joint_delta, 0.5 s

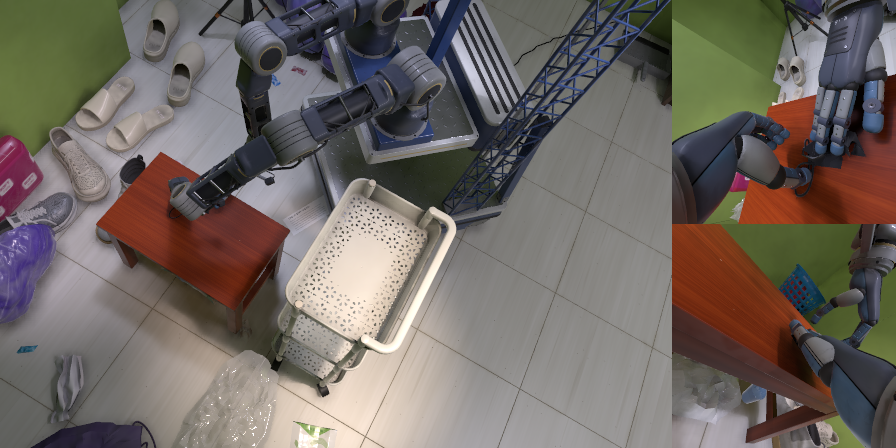R joints -17 87 13 95 4 -56 -14, 684 130 319, 25 13 -96, 89 35 28, 25, tips 46 87 62, 22 120 82, 4 130 84, -14 121 84. L joints 20 83 19 60 27 44 -126, 789 142 392, 9 0 -100, -8 100 0, 48, tips 13 -9 104, 18 -69 105, 4 -70 105, -10 -70 102. Torso joints 257. Camera 794 878 1842, -25 -35 -90, -95 28 16

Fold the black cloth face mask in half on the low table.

R501499500496506531498485t500500500m499479518r500500498 L490530483469522505482501t500500500i500500500m500500500r500499500 T499
